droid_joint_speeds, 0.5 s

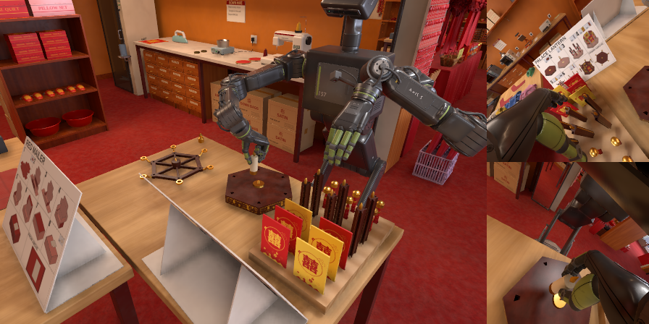R joints 79 17 -80 64 111 -110 -116, 458 -88 91, -1 0 -100, -98 20 1, 19, tips 15 30 124, 23 64 125, 6 63 125, -10 42 56, -22 41 51. L joints 73 52 -47 123 62 -102 56, 460 219 239, 0 0 -100, -100 0 0, 96, tips 15 12 123, 21 -106 124, 4 -106 125, -13 -107 122, -28 -104 102. Torso joints 406. Base. Camera 1169 530 626, -63 -59 -50, -68 73 0

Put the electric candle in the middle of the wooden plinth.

[0.18, -0.31, -0.36, -0.36, 0.13, -0.01, -0.44, 0.96, 0.000, 0.000, 0.000, 0.000, 0.000, 0.000, 0.000, 0.000, 0.000, 0.001, 0.003, -0.003, -0.001, 0.003, -0.003, 0.01, -0.01, 0.00, -0.01, 0.01, -0.01, 0.00, 0.00, 0.000, 0.000, 0.000, 0.000, 0.000, 0.000, 0.000, 0.000, 0.000, 0.000, 0.000, 0.000, 0.000, 0.000, 0.000, -0.005, 0.000, 0.000, 0.000]
